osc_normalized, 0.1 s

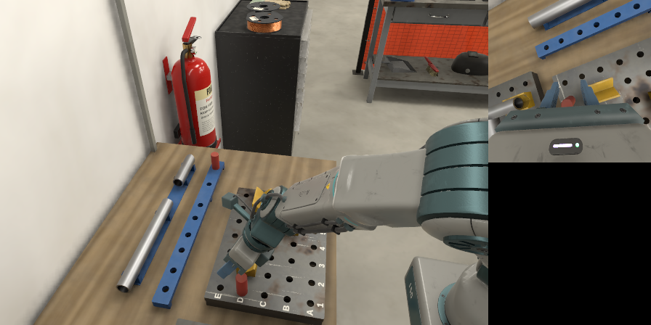R 556 -19 955, 50 -1 -87, -24 -96 -12, 42. Base. Camera 407 406 1597, 19 -75 -63, -97 -23 -2

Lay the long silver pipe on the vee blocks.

[0.072, -0.026, -0.009, 0.064, 0.028, -0.097, 0.23, 0.000, 0.000, 0.000]
